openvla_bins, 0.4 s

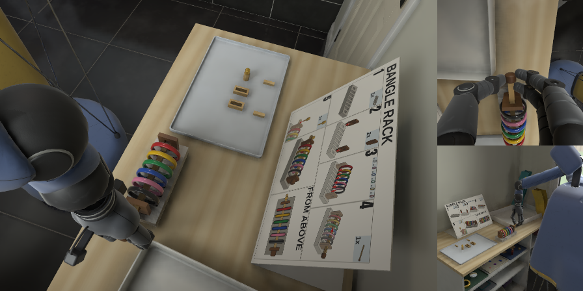R -184 168 589, -5 49 87, -91 -39 17, 14, tips 0 -19 176, 15 18 178, -15 17 178. Base. Camera 678, 6 -50 -86

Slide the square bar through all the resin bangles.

133 116 135 128 128 128 0 128 128 128 128 128 128 128 128 128 128 128 128
